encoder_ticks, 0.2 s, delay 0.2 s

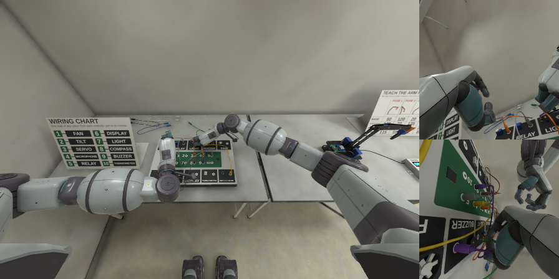R joints 60 31 -70 84 114 -45 -131, 677 75 77, 50 58 -64, -70 71 9, 0, tips 24 44 133, 28 70 136, 8 56 79. L joints 57 53 -96 131 -45 -99 101, 555 193 194, 76 21 -62, -60 -16 -79, 6, tips 24 -40 133, 26 -77 135, 9 -54 92. Torso joints 547. Base. Head 0 51. Camera 133 0 741, 63 0 -78, 0 -100 0
2728,2405,1254,3004,3343,1535,558,0,24,44,133,28,70,136,8,56,79,2700,2649,961,3534,1536,920,3202,6,24,-40,133,26,-77,135,9,-54,92,547,0,0,2048,2048,2627

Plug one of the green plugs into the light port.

2720,2392,1268,2981,3370,1508,539,0,24,50,131,28,64,133,8,56,79,2700,2649,961,3534,1536,920,3202,6,24,-40,133,26,-78,135,9,-55,93,547,0,0,2048,2047,2625
